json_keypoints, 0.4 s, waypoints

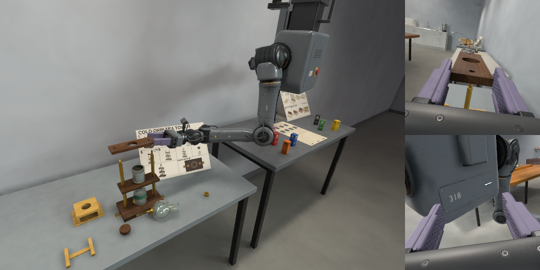R 227 -136 625, -71 70 10, 70 71 4, 81. L 310 677 351, 24 95 18, 97 -25 -1, 57. Base. Camera -353 1162 757, 57 -70 -42, -76 -65 5
{"right": {"points": [312.4, -219.3, 612.9, 191.6, -171.8, 623.0, 262.4, -99.9, 626.7]}, "left": {"points": [280.7, 562.4, 328.8, 347.2, 667.2, 350.5, 272.5, 686.2, 351.0]}, "base": [0.0, 0.0, 0.000]}

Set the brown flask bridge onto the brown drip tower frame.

{"right": {"points": [312.4, -219.3, 612.8, 191.6, -171.8, 622.9, 262.4, -99.9, 626.6]}, "left": {"points": [295.2, 543.2, 286.3, 355.4, 650.1, 309.1, 289.3, 665.7, 309.4]}, "base": [0.1, 0.0, 0.000]}
